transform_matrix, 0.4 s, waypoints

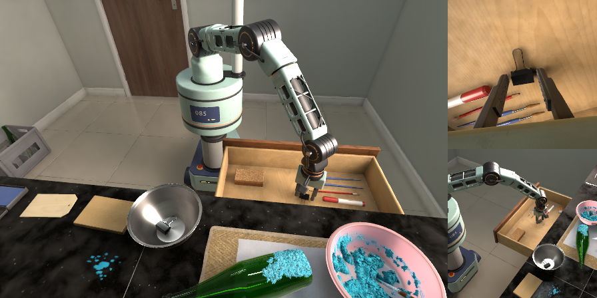R 564 440 7, -1 0 -100, -26 -96 0, 44. Camera 1117 250 683, -75 -13 -65, -14 99 -3
matrix: 0.964 -0.264 -0.006 0.564 -0.264 -0.964 0.000 0.440 -0.005 0.001 -1.000 0.007; gripper: 0.044

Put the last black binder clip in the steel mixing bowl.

matrix: 0.964 -0.264 -0.005 0.565 -0.264 -0.965 0.001 0.440 -0.005 0.001 -1.000 0.006; gripper: 0.020
